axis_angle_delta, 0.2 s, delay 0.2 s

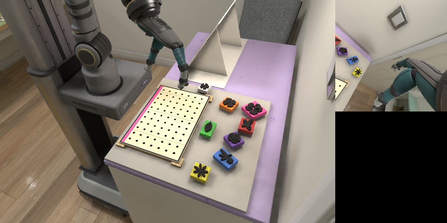R 453 -217 312, -3 -27 -96, 95 -30 6, 81, tips 13 -10 103, 18 89 104, 3 90 105. Camera 645 -577 608, -34 62 -70, 91 41 -7

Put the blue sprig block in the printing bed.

position: 11.6 2.6 -15.4; rotation: 0.75 -0.18 -0.64 9.4; thumb: 0.0 0.0 0.0; index: 0.0 0.0 0.0; middle: 0.0 0.0 0.0
